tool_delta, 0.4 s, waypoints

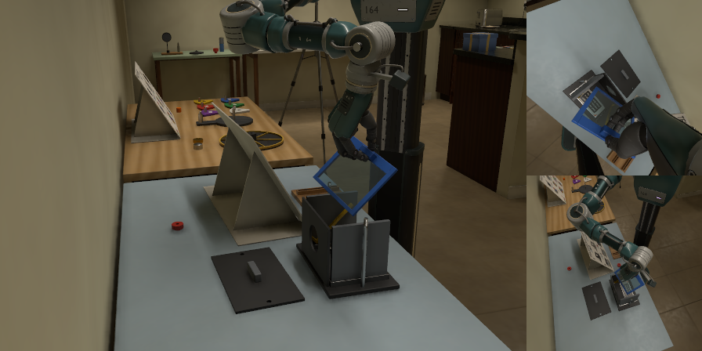R 201 312 1019, 44 79 41, -80 56 -23, 9, tips 15 34 124, 24 57 126, 6 58 125, -10 42 56, -22 42 51. Base. Camera 575, -1 33 94, 100 2 0

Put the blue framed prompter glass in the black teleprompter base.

R509520525500500500491t503521492i498488495m500491495r500500500l500500500 B500500500
